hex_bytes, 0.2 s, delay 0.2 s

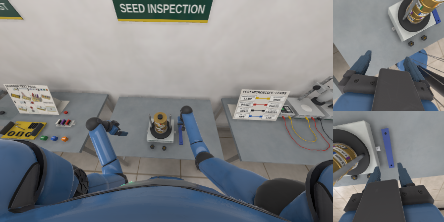R 130 817 432, -1 100 2, 100 1 -1, 50. L -321 721 357, 28 91 31, 75 -1 -66, 94. Base. Camera 1756, 0 81 58, 100 0 0

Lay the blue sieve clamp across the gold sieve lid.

80780696B8007F07FE767800800800800800800000800800800
